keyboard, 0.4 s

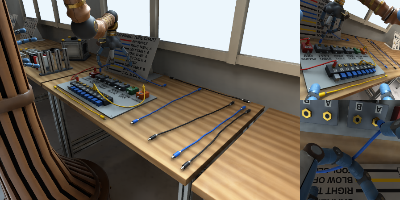R -246 394 1350, -5 100 -1, -13 0 99, 0, tips 0 -9 165, 80 0 179, 0 8 166, -116 0 177. L -664 261 1173, 98 -2 19, 5 -95 -32, 195, tips 0 110 179, 110 0 179, 0 -109 179, -109 0 179. Camera 505, 0 44 90, 100 0 0

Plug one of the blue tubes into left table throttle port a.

R> a1 r1 s1
